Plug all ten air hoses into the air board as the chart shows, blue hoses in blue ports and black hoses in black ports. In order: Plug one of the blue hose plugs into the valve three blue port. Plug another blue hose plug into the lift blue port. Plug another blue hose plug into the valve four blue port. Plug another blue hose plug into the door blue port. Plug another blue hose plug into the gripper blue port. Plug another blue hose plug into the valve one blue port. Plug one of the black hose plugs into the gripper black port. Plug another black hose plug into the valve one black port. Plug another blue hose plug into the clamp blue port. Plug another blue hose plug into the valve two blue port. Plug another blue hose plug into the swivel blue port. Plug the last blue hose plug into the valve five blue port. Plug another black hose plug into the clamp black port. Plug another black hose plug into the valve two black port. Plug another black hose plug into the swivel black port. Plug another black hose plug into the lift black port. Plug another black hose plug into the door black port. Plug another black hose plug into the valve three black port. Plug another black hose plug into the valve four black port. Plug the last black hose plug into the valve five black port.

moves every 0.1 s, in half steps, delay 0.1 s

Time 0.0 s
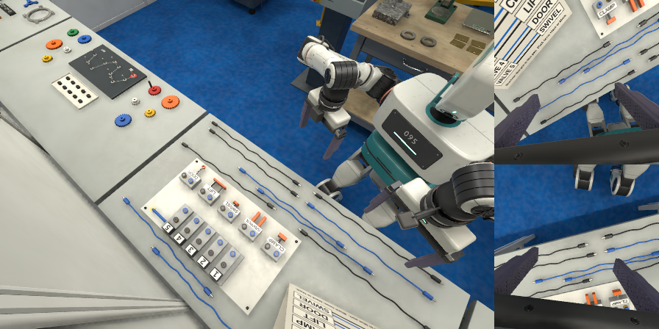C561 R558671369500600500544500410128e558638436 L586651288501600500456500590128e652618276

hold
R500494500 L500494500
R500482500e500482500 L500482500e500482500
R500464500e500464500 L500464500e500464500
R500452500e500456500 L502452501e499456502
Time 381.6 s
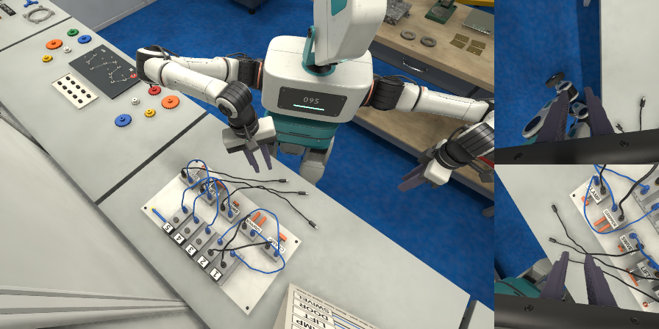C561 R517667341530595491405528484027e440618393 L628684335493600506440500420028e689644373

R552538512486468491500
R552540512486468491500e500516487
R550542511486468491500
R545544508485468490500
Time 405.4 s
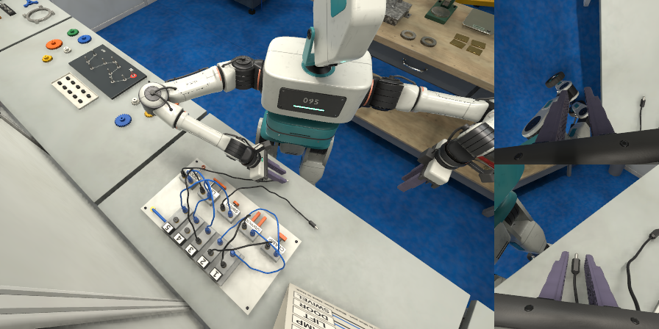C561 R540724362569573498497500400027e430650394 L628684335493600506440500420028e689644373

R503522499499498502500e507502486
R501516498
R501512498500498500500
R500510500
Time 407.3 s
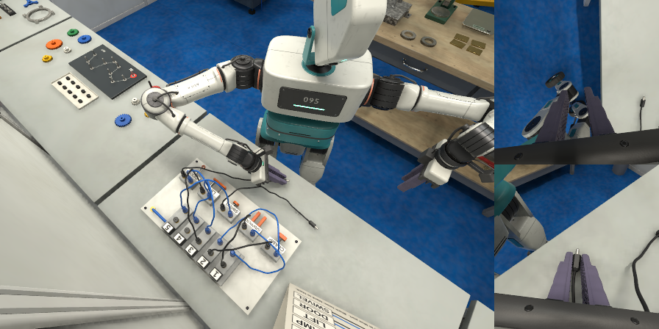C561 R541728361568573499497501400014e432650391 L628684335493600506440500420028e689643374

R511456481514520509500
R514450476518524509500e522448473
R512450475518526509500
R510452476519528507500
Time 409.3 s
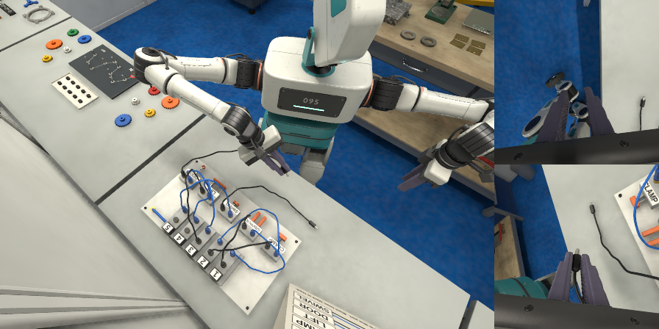C561 R534684349557582489419553474014e435622400 L628684335493600506440500420028e689644373

R463476509515532492500
R457478506513532491500
R454478509514532489500e477520560
R450478511514532489500
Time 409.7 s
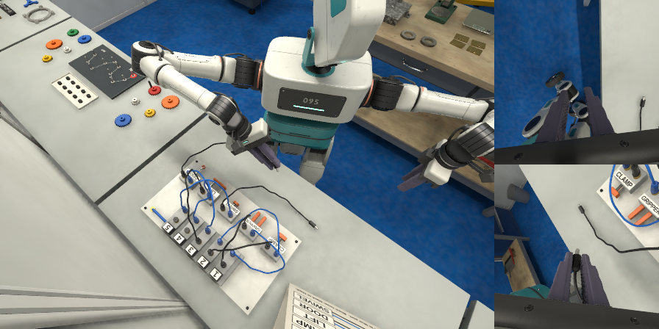C561 R525678350559579483420560500014e429626412 L628684335493600506440500420028e689644373

R447480514512532488500
R444484515512532488500
R441484516511530486500
R439486515511530486500
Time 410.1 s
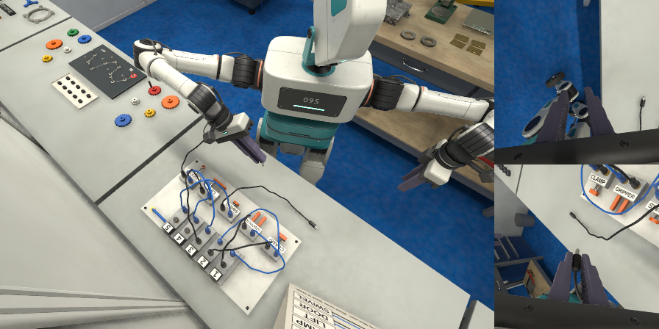C561 R512673354562574474431567529014e423639431 L628684335493600506440500420028e689644374

R434490517510532485500
R430492517510532485500
R426494520508530484500
R422496518506528483500e519586553
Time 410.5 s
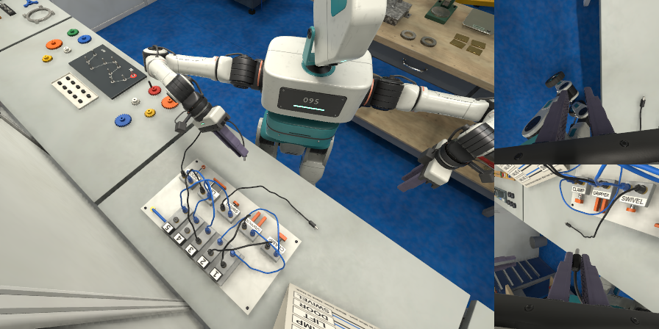C561 R499671357563569465447571546014e423652442 L628684335493600506440500420028e689644374

R418502518506528483500
R416504517504530482500
R408504520502528481500e538572545
R399506520501526480500
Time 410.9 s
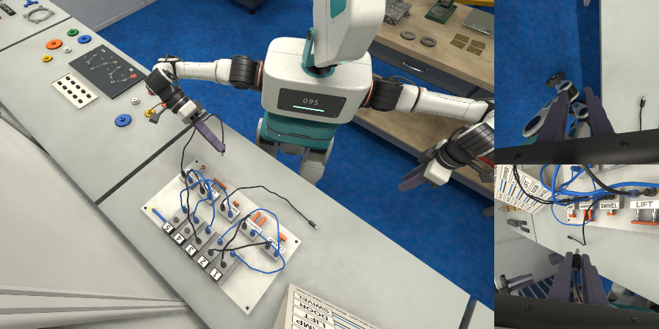C561 R481671361564561453470576558014e429671455 L628684335493600506440500420028e689644373

R400512518500526482500e535550533
R400516514499524484500
R396518512497522483500e524530518
R394522508497522483500
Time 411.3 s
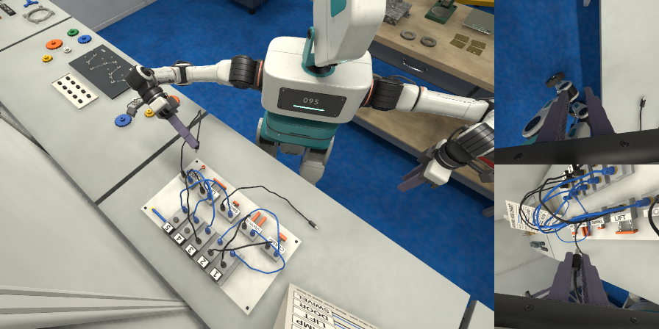C561 R459673365562551441494579561014e437683463 L628684335493600506440500420028e689644374

R397526501496520485500e512516503
R403528493495520487500
R409534482497518488500e495502491
R413540473501516489500
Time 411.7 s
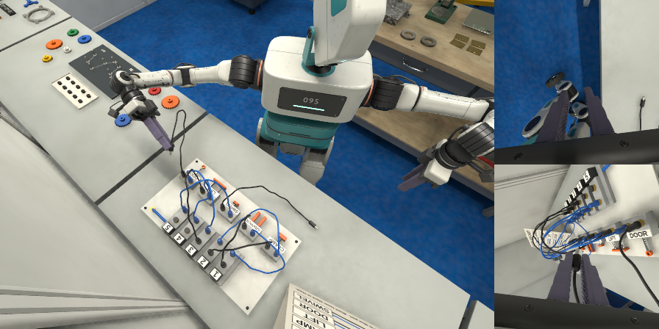C561 R437679366558541430514580558014e440687464 L628684335493600506440500420028e689644374

R430542457507516490500
R453542442513514491500
R478542427520510492500e463446471
R497544419526506493500e454414467
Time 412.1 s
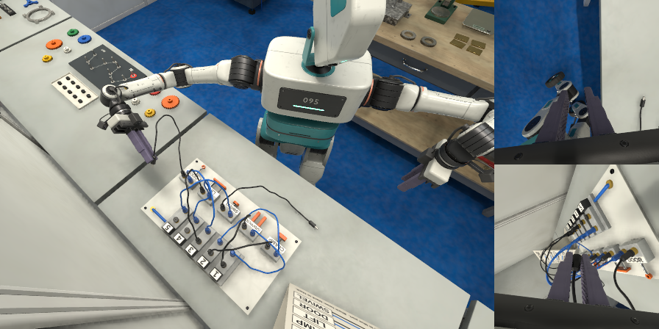C561 R422688357555539426527575560014e435683459 L628684335493600506440500420028e689644374

R517544419530504492500e453394455
R532540424533500492500
R540534426535498492500
R544532428535496492500e476412402
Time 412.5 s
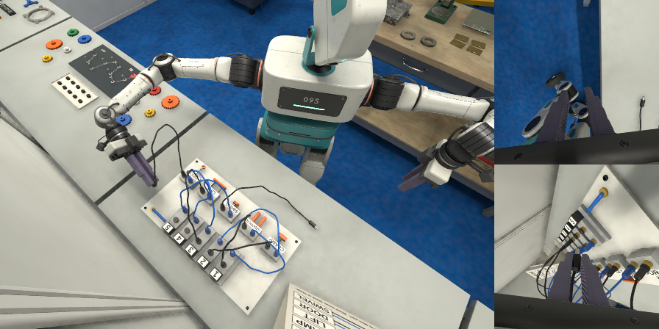C561 R425697340557551435533558574014e426662449 L628684335493600506439500420028e689643374

R549532431535496492500e488440392
R554530435535494492500e499466388 Le500498500
R555526438535492492500e508478384
R547524445532492493500
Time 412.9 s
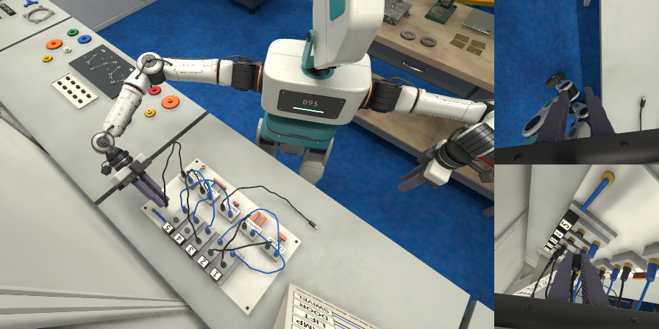C561 R435704325563562453533534588014e423648425 L628684335493600506440500420028e689644373

R528514465520496496500e512502435
Le500500500
R499500502e500500504
hold
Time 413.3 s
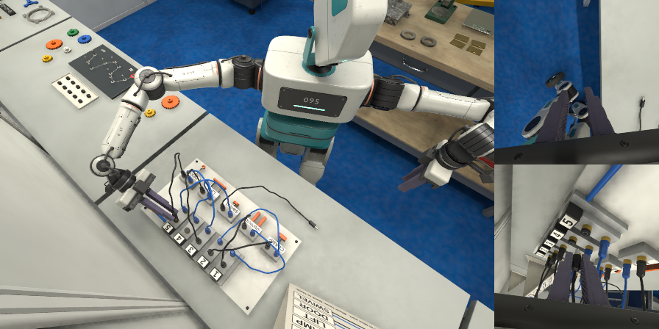C561 R442707318566567466531518594014e425647409 L628684335493600506439500420028e689643374

hold
hold
hold
R521508479513498495500e515490450 Le503492504
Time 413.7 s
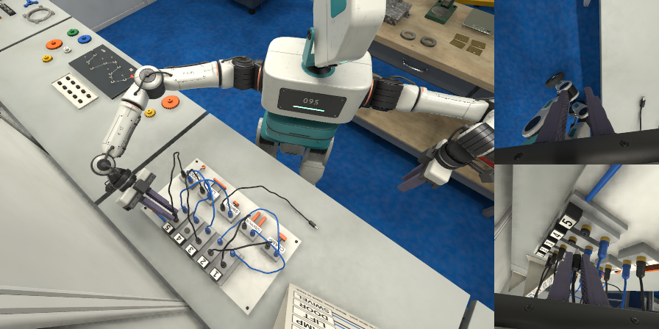C561 R442707318566566465531519593014e425647410 L628684335493600506440500420028e689644374

R542514458526494493500
R543518457525494494500
R528520469517496497500
R513512486508498497500
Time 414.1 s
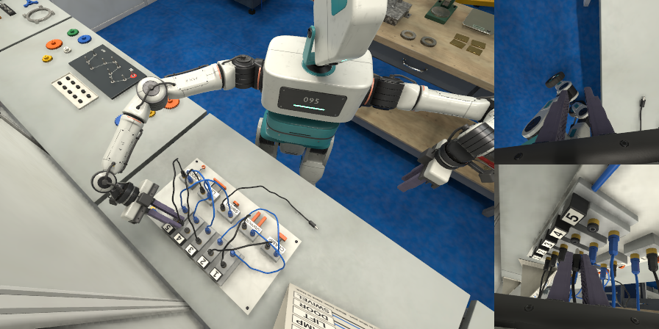C561 R449710311570568477528504596014e430646394 L628684335493600506439500420028e689643374

R504508495503500499500
R501504498
R500502500
hold
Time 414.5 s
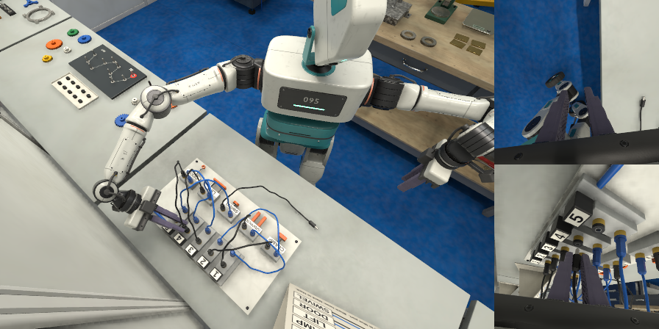C561 R451712309571568480527500596014e433648389 L628684335493600506440500420028e689643374

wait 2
R500502500
R501506498
R501506498
R501504498
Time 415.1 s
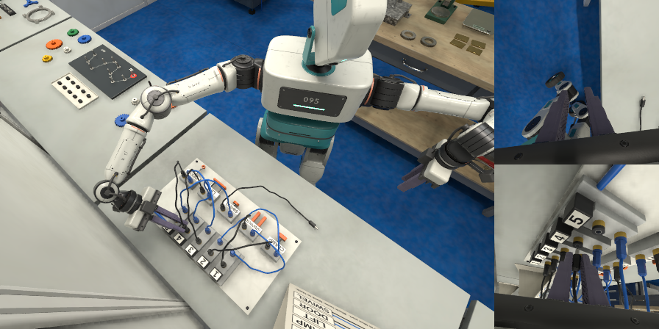C561 R451713309571568480527500596014e433648389 L628684335493600506440500420028e689643374

R500504500
R500506500
hold
R500504500
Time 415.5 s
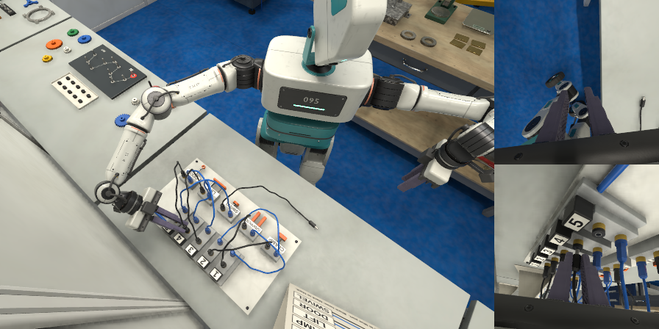C561 R451714309571568480527500596014e433649389 L628684335493600506440500420028e689643374

R502504501
R501504498
R500504500
R500506500
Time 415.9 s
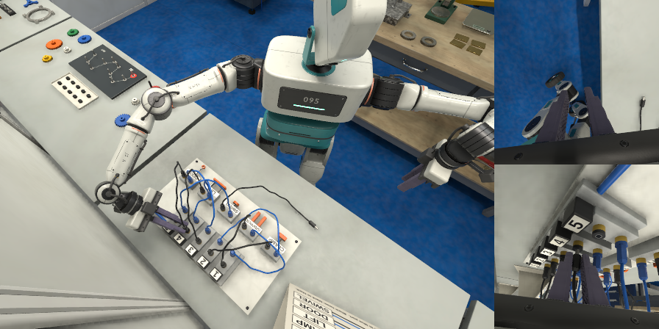C561 R451715309571568480527500596014e433649389 L628684335493600506440500420028e689643374

R500506500
R500508500502500501500
hold
hold
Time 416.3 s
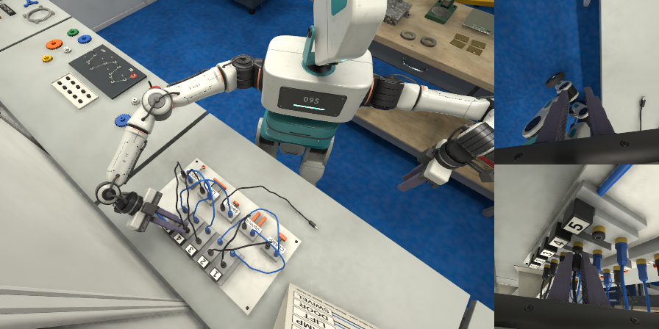C561 R451715309571568480527500596014e433650388 L628684335493600506440500420028e689643374

R500506500
R500508500
R500510500
R500510500
R500512500
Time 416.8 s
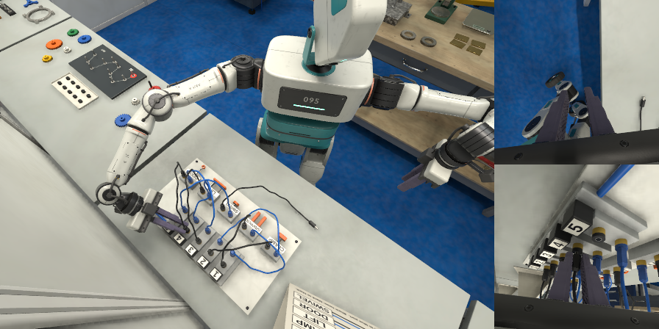C561 R451716309571568480527500596014e434650388 L628684335493600506440500420028e689643374

R500512500
R500514500
R500516500
R500516500
